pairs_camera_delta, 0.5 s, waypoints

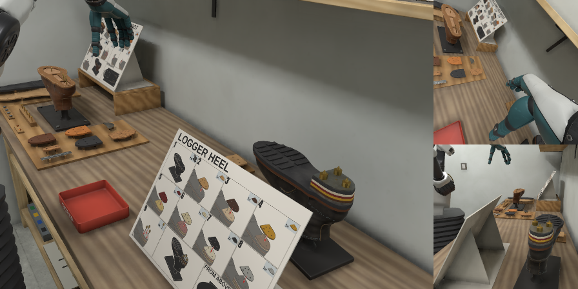R -283 -252 1018, -4 90 44, 24 -42 88, 96, tips 15 -12 123, 21 106 124, 4 106 125, -13 107 122, -28 104 102. Base. Camera 658, 4 -90 -44

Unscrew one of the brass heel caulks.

position x=+158 y=+22 z=+19 rotation rx=+7.0 ry=+10.7 rz=-1.0 thumb thumb_x=+0 thumb_y=+0 thumb_z=+0 | base forward=+0 left=+0 turn_left=+0.0
